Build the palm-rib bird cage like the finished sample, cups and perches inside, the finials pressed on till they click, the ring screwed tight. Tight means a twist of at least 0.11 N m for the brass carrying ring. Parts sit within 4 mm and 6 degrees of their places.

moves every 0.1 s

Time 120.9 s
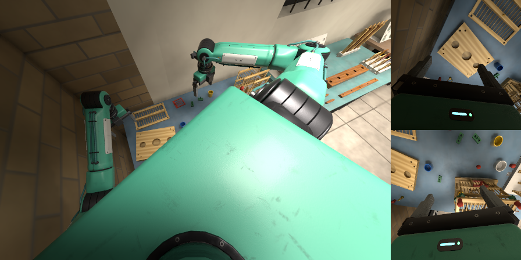C564 R509637377500600499570501571110e598576351 L405649324499600500571501571110e414630239 E454563

R500499498 L500499498
E510498
E535495
L500499499 E568490
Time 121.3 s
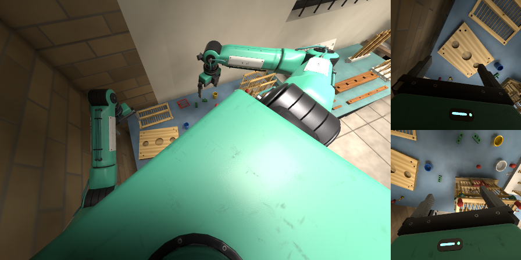C563 R521637375500600499576501565110e608576342 L413650331499600500576501565110e415630245 E459563

E596485
E609483
E603484
E577489
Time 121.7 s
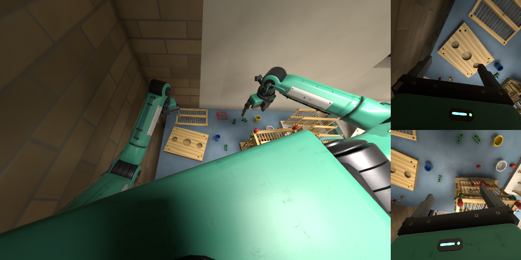C559 R581639349499600499596501527110e645578282 L464651356499600500597501526110e429631277 E484559

hold
hold
hold
hold
hold
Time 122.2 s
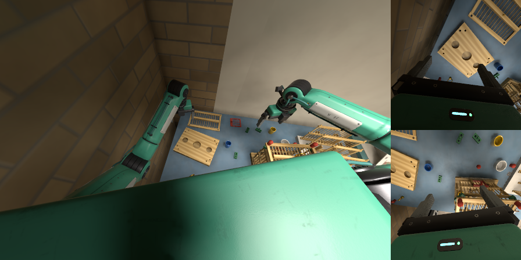C558 R593639340499600499599501516110e650578266 L478651358499600500599501516110e434631284 E490558

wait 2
E500493
E500472
E500447
E500432
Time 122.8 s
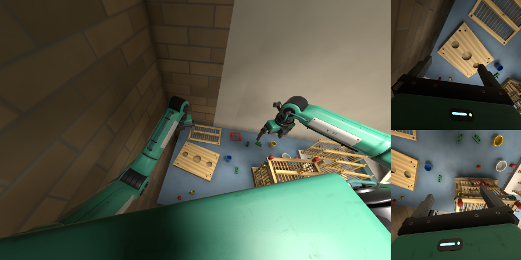C550 R592642337499600499599501517110e650581264 L478654356499600500599501516110e434635282 E490550

E500438
hold
hold
hold
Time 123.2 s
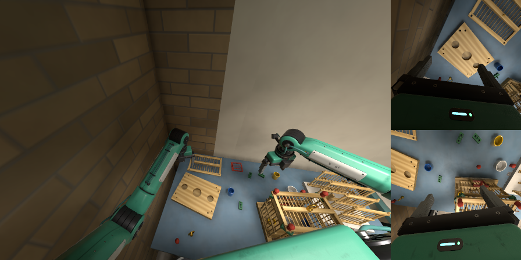C540 R592646335499600499599501517110e650585262 L477659354499600500599501516110e434639279 E490540

hold
hold
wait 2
B500498500
B500488500
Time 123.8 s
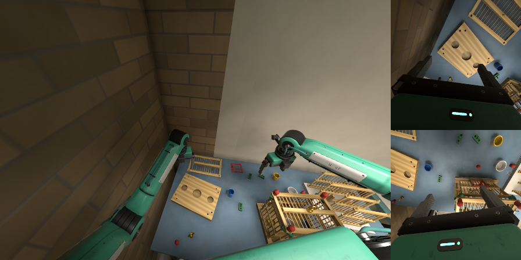C540 R593646335500600499599501517110e650585262 L478659354499600500599501516110e435639279 E490540

B500474500
B500462500
B500454500
B500453500
